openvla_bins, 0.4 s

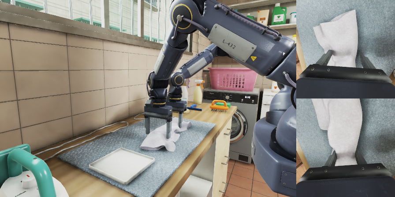R 128 129 894, -1 99 17, -85 -10 51, 54. L 41 148 762, 0 99 17, -86 -9 50, 88. Base. Camera 305, 1 -99 -17

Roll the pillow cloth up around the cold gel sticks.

128 127 127 128 128 128 121 128 135 129 128 128 128 190 128 128 128
